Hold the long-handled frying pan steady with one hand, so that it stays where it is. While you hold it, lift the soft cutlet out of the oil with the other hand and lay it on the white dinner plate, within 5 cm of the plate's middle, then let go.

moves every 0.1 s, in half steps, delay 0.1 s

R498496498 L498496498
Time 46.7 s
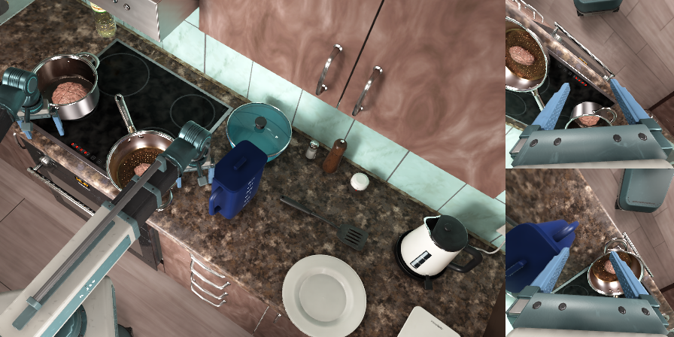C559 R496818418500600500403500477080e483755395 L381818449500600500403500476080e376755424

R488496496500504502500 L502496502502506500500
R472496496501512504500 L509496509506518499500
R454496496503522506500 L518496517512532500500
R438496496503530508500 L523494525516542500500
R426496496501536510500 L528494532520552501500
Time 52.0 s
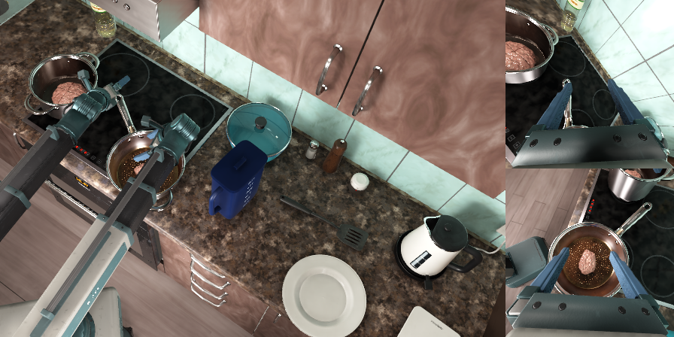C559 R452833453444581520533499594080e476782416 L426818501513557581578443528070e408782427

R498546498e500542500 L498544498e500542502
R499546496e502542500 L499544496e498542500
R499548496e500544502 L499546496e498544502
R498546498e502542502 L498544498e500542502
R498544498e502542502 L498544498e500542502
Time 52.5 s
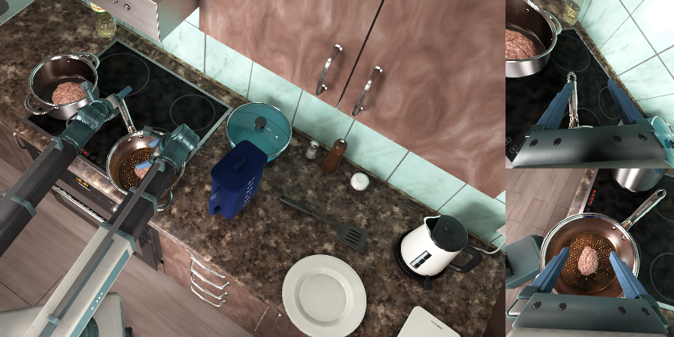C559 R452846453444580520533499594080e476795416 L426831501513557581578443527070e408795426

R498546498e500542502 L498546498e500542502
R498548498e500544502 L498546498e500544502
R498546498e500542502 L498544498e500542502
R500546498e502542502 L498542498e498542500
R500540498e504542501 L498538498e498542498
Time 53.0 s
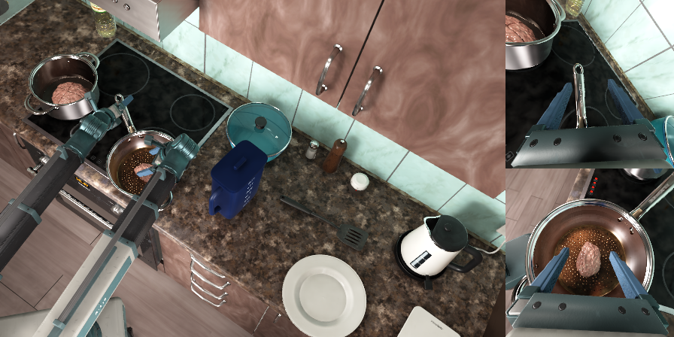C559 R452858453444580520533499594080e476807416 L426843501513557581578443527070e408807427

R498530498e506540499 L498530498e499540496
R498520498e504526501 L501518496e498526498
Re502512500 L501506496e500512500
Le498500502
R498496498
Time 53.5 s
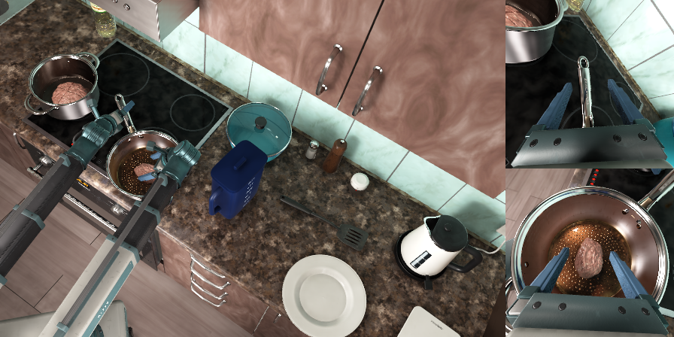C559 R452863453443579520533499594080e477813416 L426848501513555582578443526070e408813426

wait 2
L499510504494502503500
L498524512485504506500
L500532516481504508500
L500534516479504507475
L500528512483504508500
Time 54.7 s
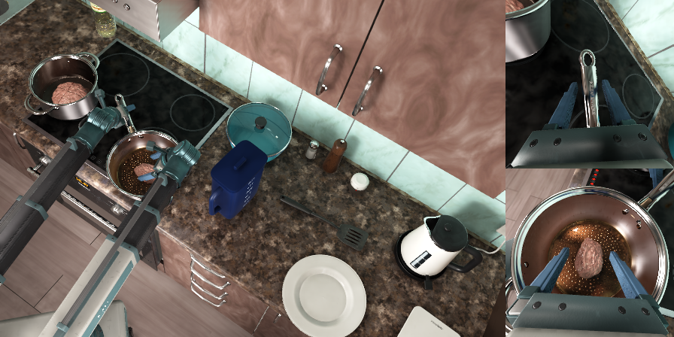C559 R452863453443579520533499594080e477813416 L426859506511572569583455533045e410813439

L498496498500500500460
L498496498500500500469
hold
R498502498499500496500
R500514500496498487500
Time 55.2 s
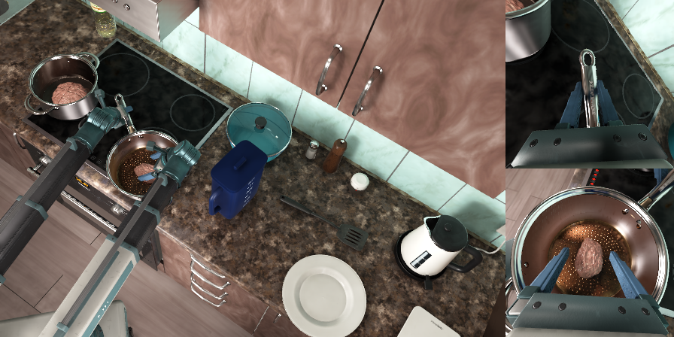C559 R452864453443580520533499594080e477813416 L426859506511572569583455533026e410813439

R502524500493498479500
R502530500492498473500
R500528500492498473500
R500522498491500475500
R502514498494500481466
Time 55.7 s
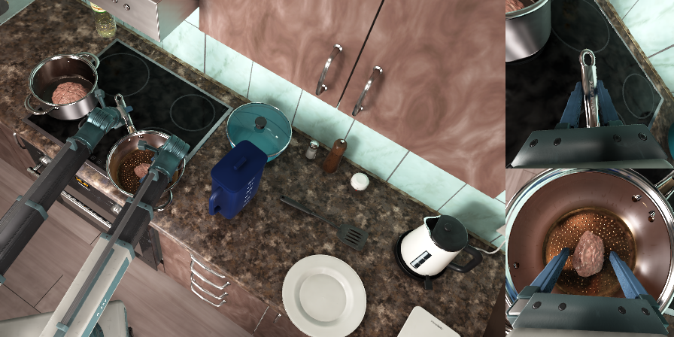C559 R452871453461591513531500595080e467813421 L426859506511572569583455533026e410813439

R500508498496500487500
R500504498497500492500
hold
hold
hold
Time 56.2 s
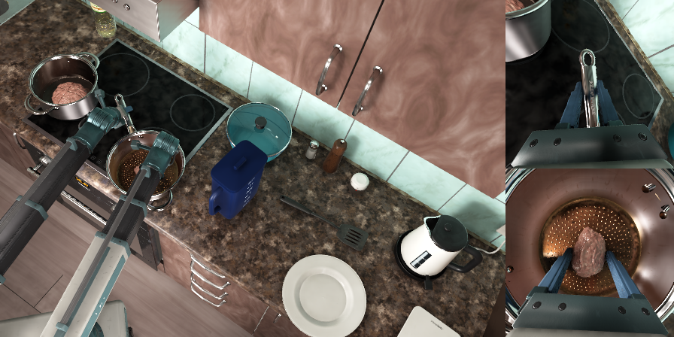C559 R453873453470595510531500595053e464813422 L426859506511572569583455533026e410813439

hold
hold
hold
hold
R498494498503504504500
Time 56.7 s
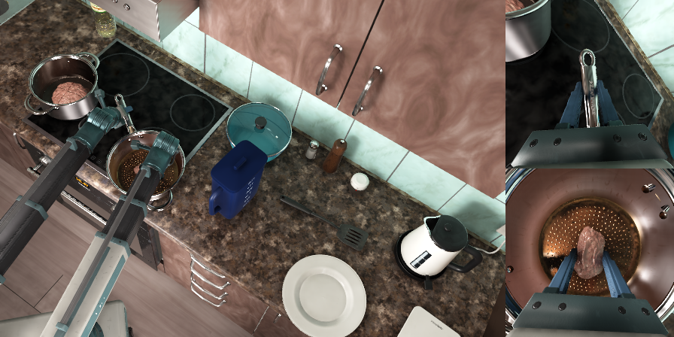C559 R453873453470595510531500595048e464813422 L426859506511572569583455533026e410813439

R498490498507508509500
R496484497510510513500
R496480497512514518500
R497474496513516520500
R495468495515518522500
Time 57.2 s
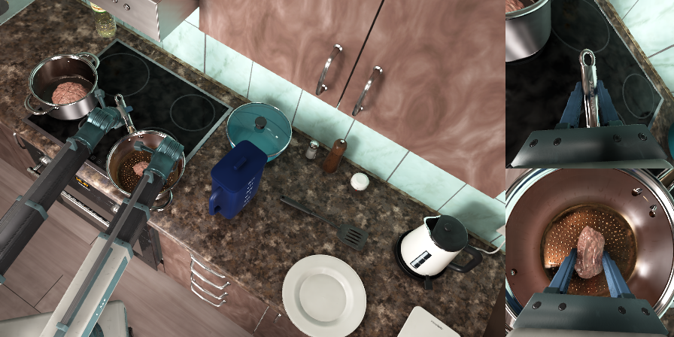C559 R452870453461590521540497592047e469813414 L426859506511572569583455533026e410813439

R493464493515518524500
R493460491515518524500
R491456489517518524500
R490456487517516524500
R492460487513514520500
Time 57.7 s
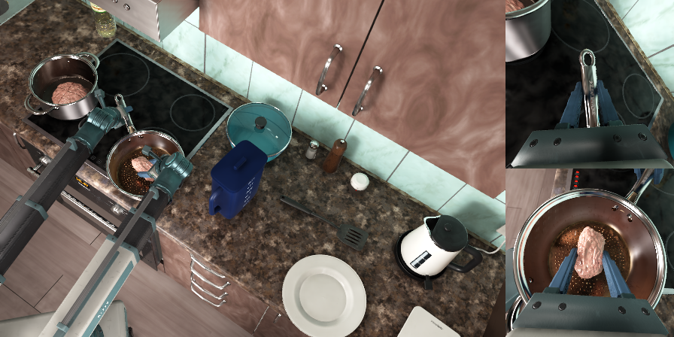C559 R451860451447574541556495583047e473813401 L426859506511572569583455533026e410813439

R494466487510510515500
R495478491507504509500
R497490496
hold
hold
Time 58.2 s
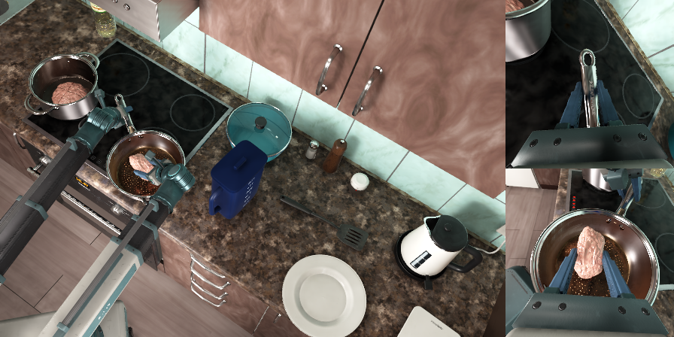C559 R450855449443566548561495579047e474813396 L426859506511572569583455533026e410813439

hold
hold
R497496496
hold
hold
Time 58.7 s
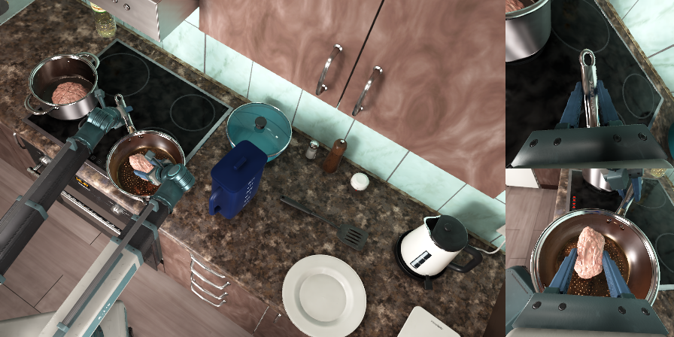C559 R449855449443566548561496579047e474813396 L426859506511572569583455533026e410813439

hold
R497484490505504507500
R494470481510508513500
R492460471514512516500
R493452463518514518500
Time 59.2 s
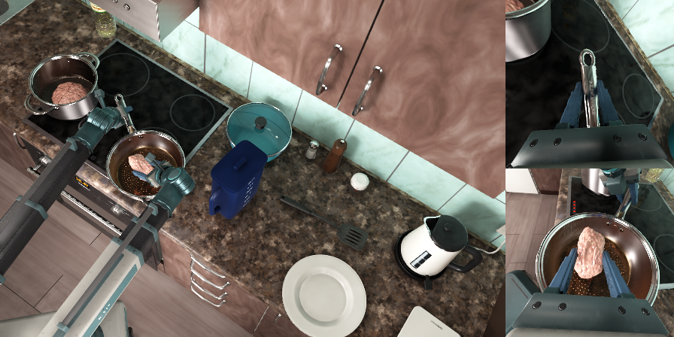C559 R449851447441560554565496576047e473813388 L426859506511572569583455533026e410813439

R503448446517514520500
R519446434517512520500
R536454426516510516500
R548464424510510513500
R558474425507508511500
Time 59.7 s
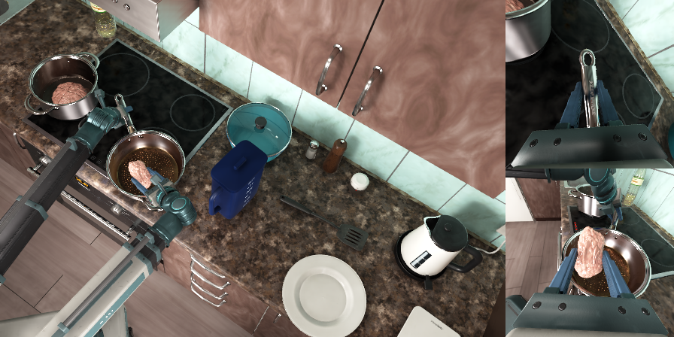C559 R455839430440541568574497567047e477813364 L426858506511572569583455533026e410813439

R564482426505504507500
R568490428501504504500
R570496429500504502500
R572498429500504500500
R574502431498504500500
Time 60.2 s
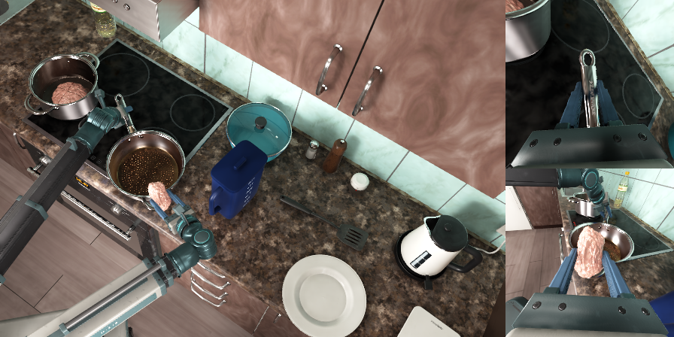C559 R474836410442537573578499563047e491813348 L426858506511572569583455533026e410813439

R577504434496504499500
R581506434496504499500
R583506438496502497500
R584508443496502497500
R588508447496504497500
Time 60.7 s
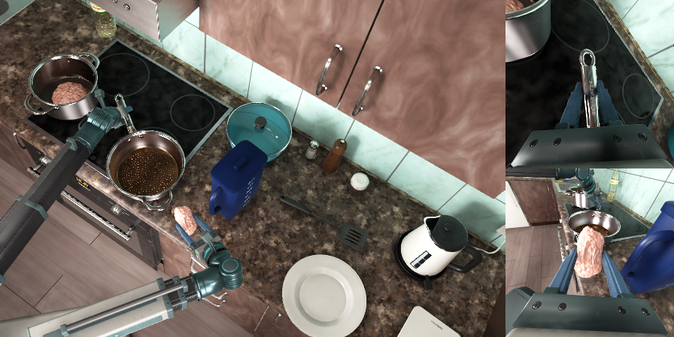C559 R494838394445539574580500560047e505813338 L426858506511572569583455533026e410813439

R591508450496504497500
R593508452496504497500
R593508456496504497500
R592508460497502496500
R596508460497502496500
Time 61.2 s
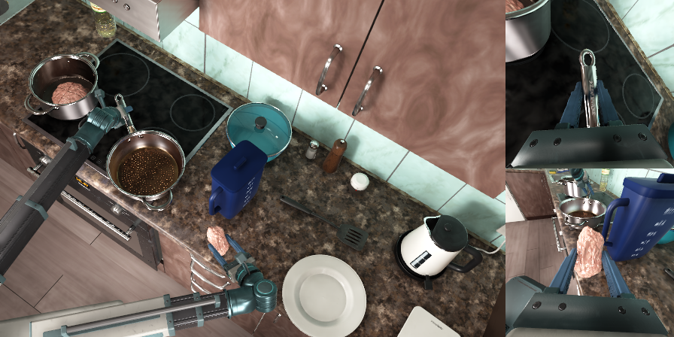C559 R522841380449543574582500557047e531813327 L426858506511572569583455533026e410813439

R596508462494504497500
R596510464494504497500
R595512466495504495500
R595514466493504495500
R597516467493504495500
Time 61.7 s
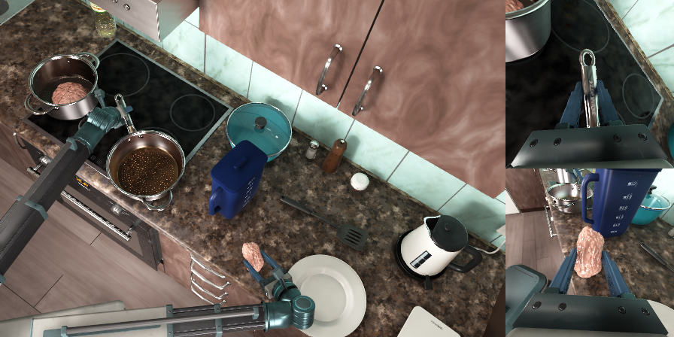C559 R549844371453549573584500554047e555813320 L426858506511572569583455533026e410813439

R597518469491502493500
R597522469489502492500
R595526470487504492500
R595530470483504490500
R593534470481502487500
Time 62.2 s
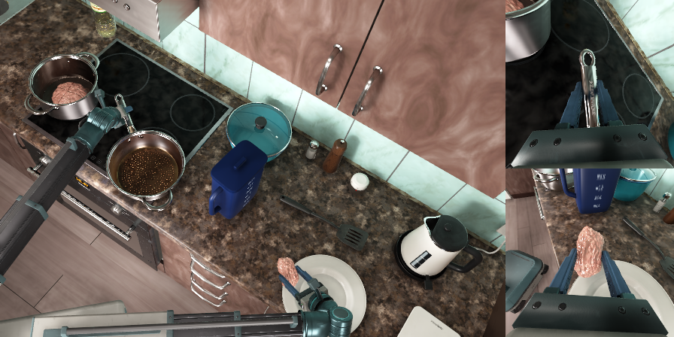C559 R577851363459560568586500552047e579813317 L426859506511572569583455533026e410813439

R589540471478502485500
R578546474472502484500
R561546480470502482500
R547544484470502482500
R534540486468502482500
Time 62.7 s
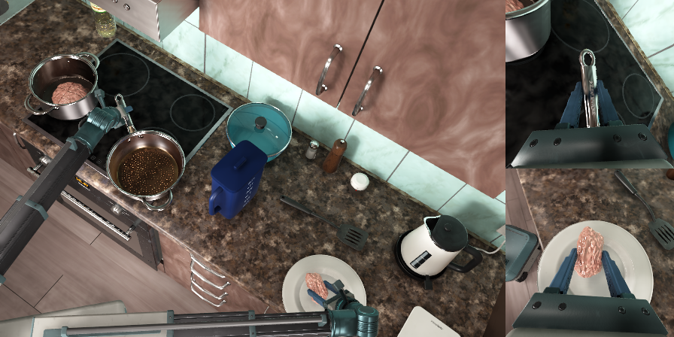C559 R598864357470580552586500550047e591813322 L426859506511572569583455533026e410813439

R523536491468500482500
R513528494472500482500
R507520495476500485500
R503512494481500489500
R500506498487500492500
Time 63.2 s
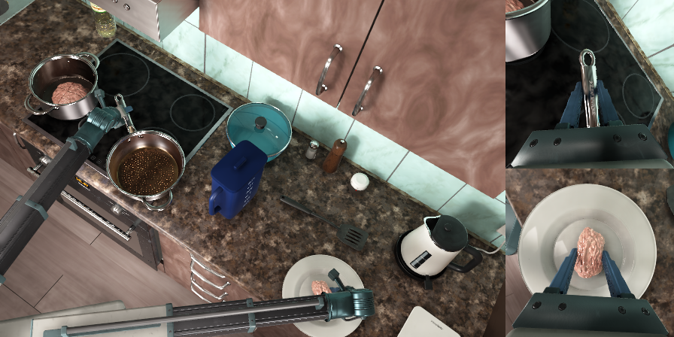C559 R604873355484595528587500550047e588813333 L426859506511572569583455533026e410813439

hold
hold
hold
R498496498500500500533
hold
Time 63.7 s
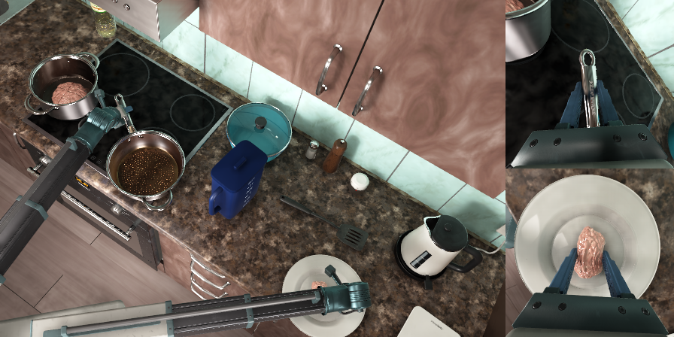C559 R604874355486596524587500550047e587813334 L426859506511572569583455533026e410813439

hold
hold
hold
hold
L498496498500500500534
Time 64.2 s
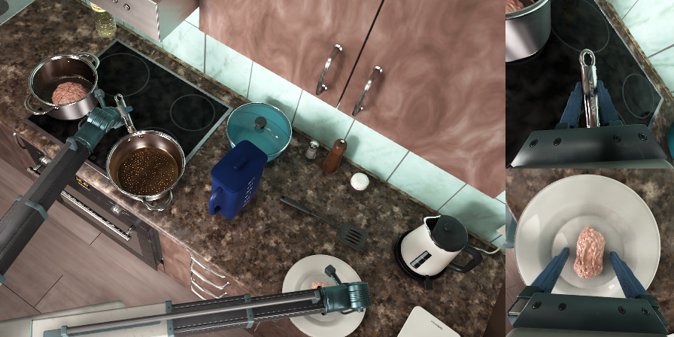C559 R604874355486596524586500550080e587813334 L426859506511572569583455533026e410813439

hold
hold
hold
hold
hold
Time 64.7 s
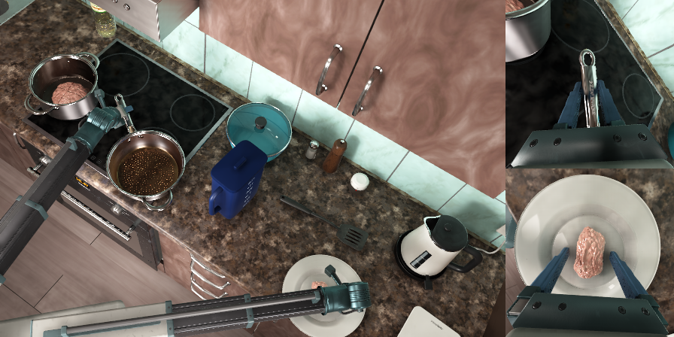C559 R604874355486596524586500550080e587813334 L426858506512572569583455533044e410813439

hold
hold
R500494498504500503500 L497490496504498499500
R500488498509500505500 L495478489513496496500
R498482498517500508500 L496466483519496492500
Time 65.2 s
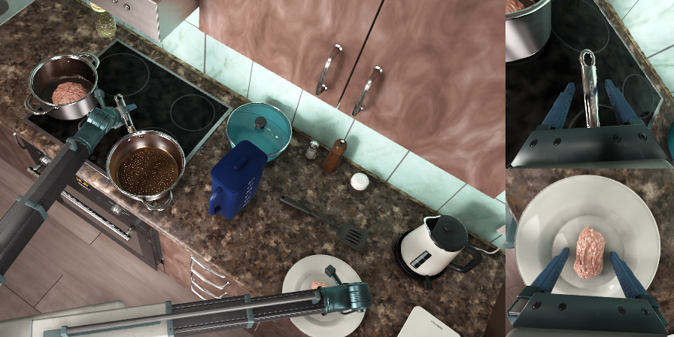C559 R604874355486596525586500550080e587813334 L426858506511571570583454533060e410813438

R496476499521500511500 L497456479522496489500
R498476500521500511500 L495454479524494489500
R498476500517500510500 L494458481521496491500
R498480500511500508500 L498468488515498492500
R498488500506500503500 L499484494
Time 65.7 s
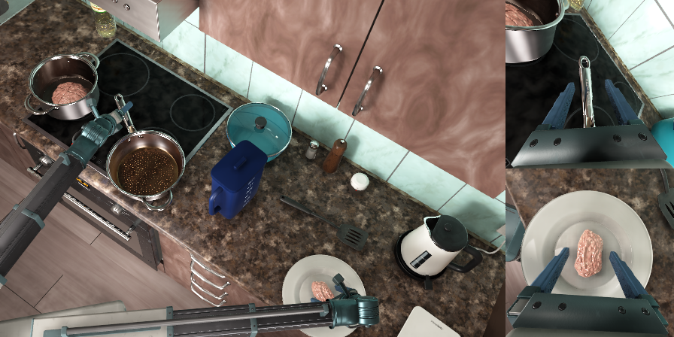C559 R604869355476588541587500550080e593813325 L425847501514554583577441526060e407813425

L498494498
hold
hold
hold
hold
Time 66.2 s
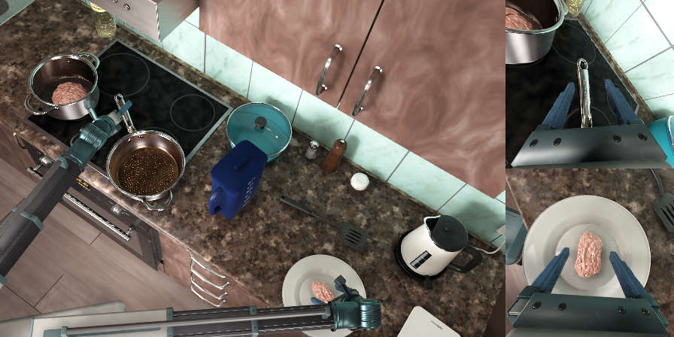C559 R604868355476587543587500550080e593813324 L425846501514552584576440525060e407813424

R498494500 L498496500
hold
hold
L500496500
R498486500e502492500 L500488500e504492503
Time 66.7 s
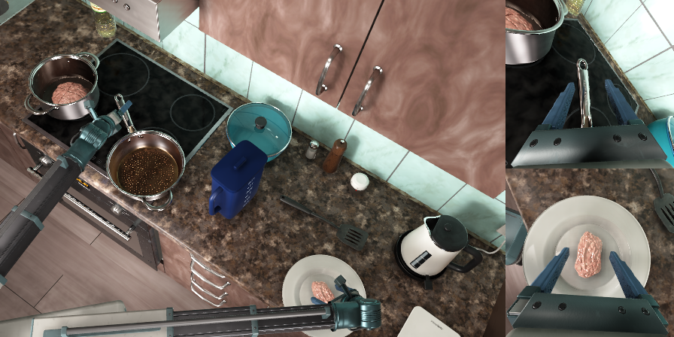C559 R604868355476587543587500550080e593813324 L425846501514552584576440525060e407813424

R498472500e502478500 L498474500e504478501
R498456498e504464499 L496460497e502464500
R500446498e506458497 L498448498e502458498
R500436498e509456493 L498438498e503456494
R498440498e507458495 L498442498e503458496
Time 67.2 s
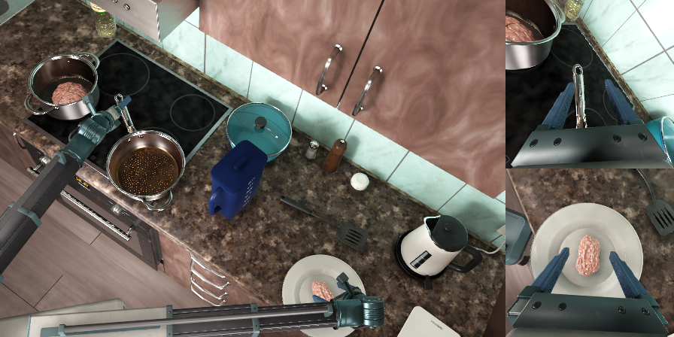C559 R604860355475587544587500550080e593804324 L425837501514552584576439524060e407804424

R498442500e502458498 L498448500e502458500
R498442500e502458500 L498448500e504458501
R498444500e502458500 L498450500e504458501
R498446498e502458500 L498450498e504458501
R498454500e499458504 L498458498e504458503
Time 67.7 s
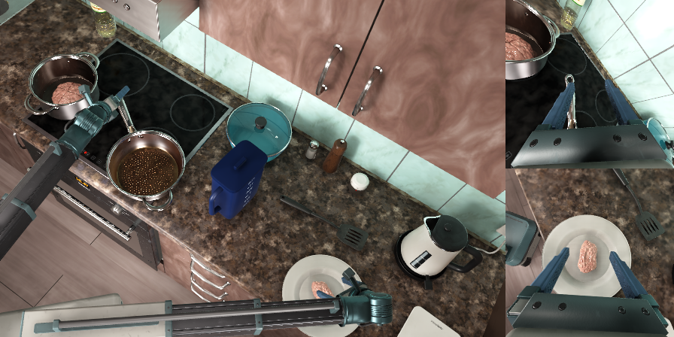C559 R604847355475586544587500550080e593791324 L425825501514551585576439524060e407791424

R498468500e499468506 L498472498e503468504
hold
R498496498
L498498500
hold
